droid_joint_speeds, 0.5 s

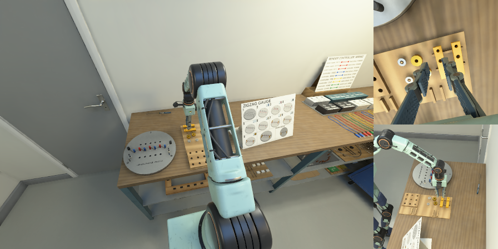R joints 0 49 -3 77 3 54 86, 627 -20 79, 0 0 -100, 100 0 0, 29. Torso joints 441. Base. Camera 0 119 694, 71 -15 -69, -20 -98 0

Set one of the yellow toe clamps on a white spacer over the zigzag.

[0.03, 0.12, 0.00, -0.09, 0.01, -0.02, -0.02, 0.79, 0.000, 0.000, 0.000, 0.000]
